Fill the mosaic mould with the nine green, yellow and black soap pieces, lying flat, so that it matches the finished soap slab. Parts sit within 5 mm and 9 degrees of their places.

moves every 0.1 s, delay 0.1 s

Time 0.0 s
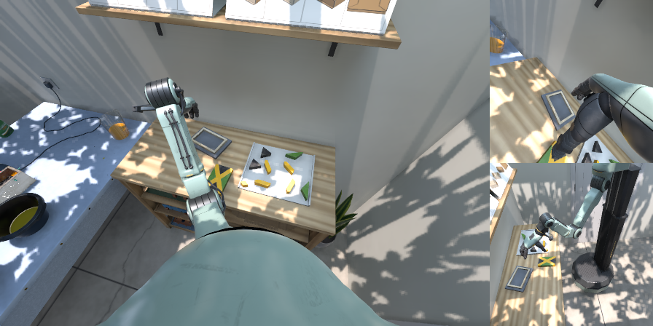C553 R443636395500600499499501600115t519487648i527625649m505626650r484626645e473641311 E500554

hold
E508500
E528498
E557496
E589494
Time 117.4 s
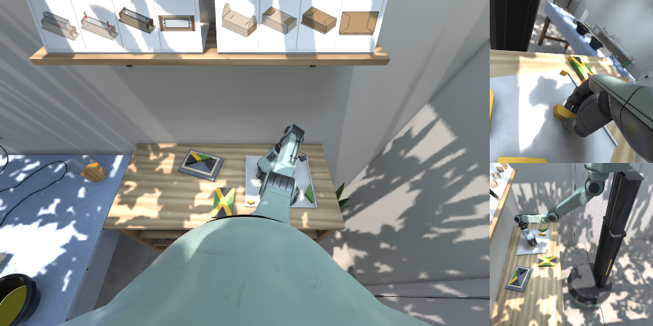C555 R532715376501600500413501451017t519537649i531573650m508573650r487549572e527637317 E500556

R500492500500502500500
R498491501500504500500
R494491501500506500500
R489491502500509500500
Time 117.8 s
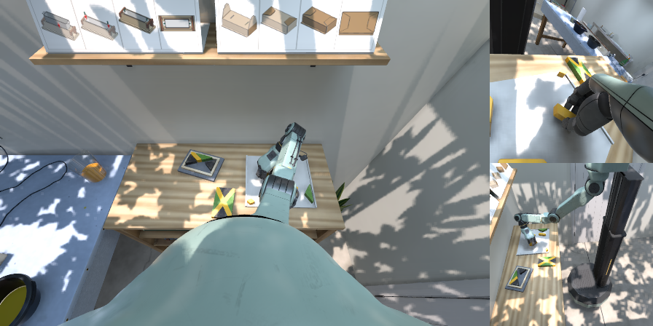C555 R531712376502600500411501455017t520537649i531573650m508573650r486550571e526639314 E500556

R486490502500513500500
R485489502500514500500
R485490502500515501500
R484491503500515501500
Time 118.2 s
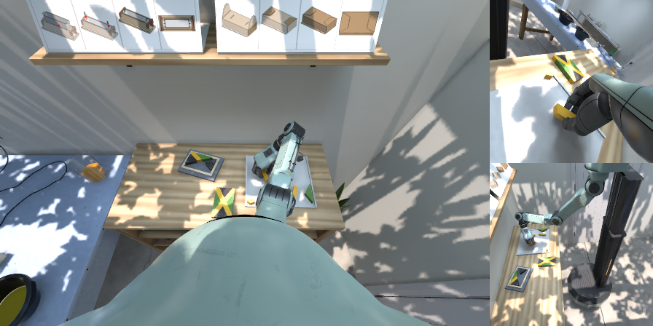C555 R525707377502600500404502473017t520537649i531573650m508573650r486550571e523645308 E500556

R481492504500514501500
R474495506500514500500
R467498506500515500500
R464499507500515500500
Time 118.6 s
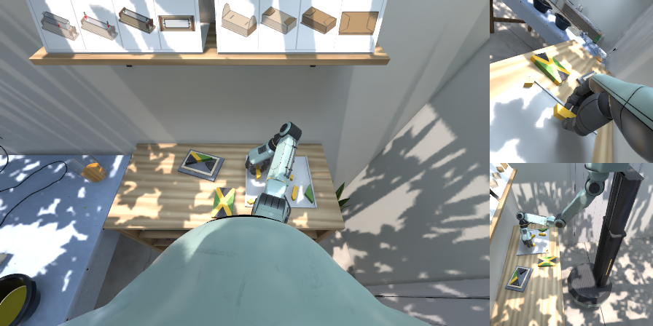C555 R515705379502600499400502495017t520537649i531573650m508573650r486550571e518650303 E500556

R464499508501514501500
R465499509501514501500
R464499509500515500500
R463499508500515500500t502508498
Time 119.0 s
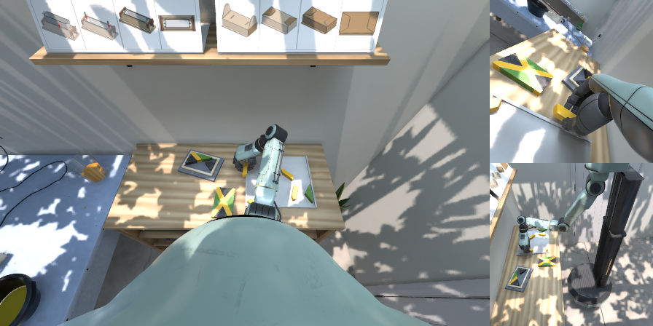C555 R499704382502600499402502518017t520537649i531573650m508573650r486550571e511654298 E500556

R463500508501514501500
R464499508501514501500
R464499508501515500500
R464499509501515500500
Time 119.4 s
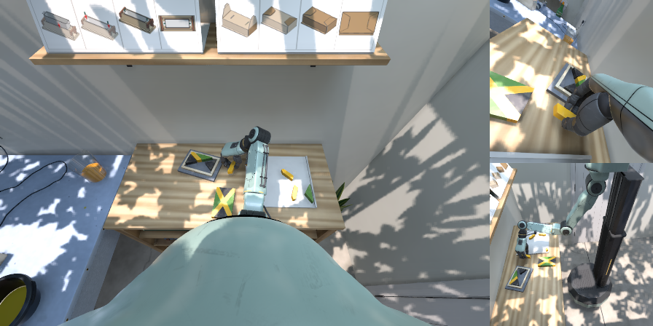C555 R483704386501600498408502539017t520537649i531573650m508573650r486550571e505657294 E500556

R464499509501514500500
R464499508501514500500
R464498508501515500500
R464499508501515500500
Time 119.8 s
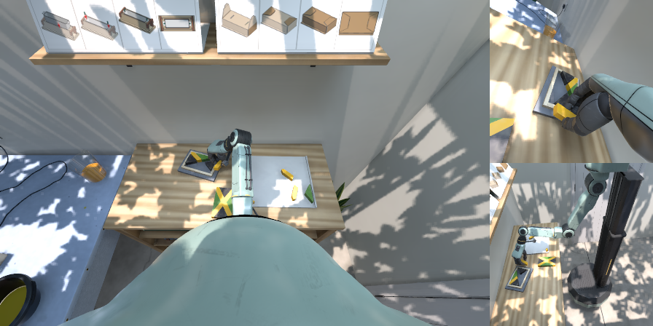C555 R467703389501600498419502559017t520537649i531573650m508573650r486550571e498658292 E500556

R465499508501514501500
R467500507501513500500
R470502506501513500500
R475505505501511500500
